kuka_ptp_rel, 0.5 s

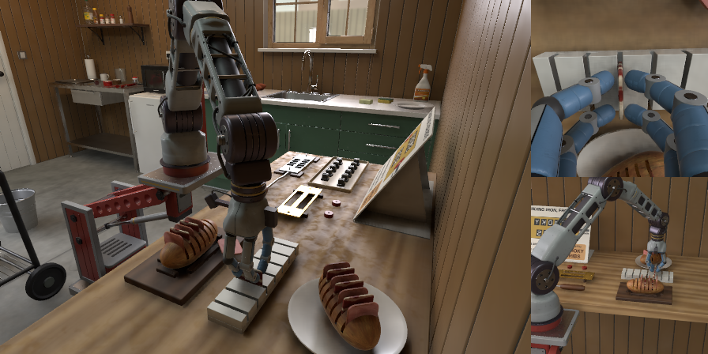R joints 40 44 83 0 52 -130, 779 -415 61, 0 0 -100, 0 100 0, 9, tips 18 -12 147, 18 13 147, -18 12 147, -18 -12 147. Torso joints 405. Camera 1030 -850 446, -42 83 -37, 89 45 1

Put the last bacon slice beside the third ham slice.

PTP_REL {A1 0.01, A2 0.25, A3 -0.12, A4 0.00, A5 -0.12, A6 -0.01}
GRIP(0.0)
SET_thumb({thumb_x 0.0, thumb_y 6.5, thumb_z 0.0})
SET_index({index_x 0.0, index_y -5.8, index_z 0.0})
SET_middle({middle_x 0.0, middle_y -4.8, middle_z 0.0})
SET_ring({ring_x 0.0, ring_y 4.8, ring_z 0.0})
